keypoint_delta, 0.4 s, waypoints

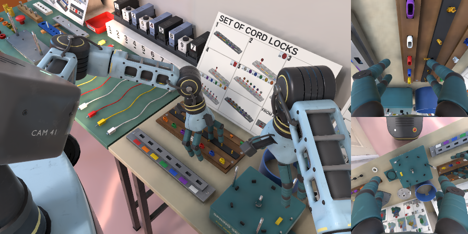R 187 542 355, 0 100 0, -40 0 92, 112, tips 19 -66 131, 19 66 131, -19 66 131, -19 -66 131. L 79 754 585, 24 94 -24, 70 0 71, 72, tips 19 42 131, 19 -46 131, -19 -46 131, -19 46 131. Base. Camera 791, -1 73 68, 100 2 0

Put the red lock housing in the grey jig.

R500500500 L500500500490500490510500510t500492500i500508500m500507500r500493500 B500500500
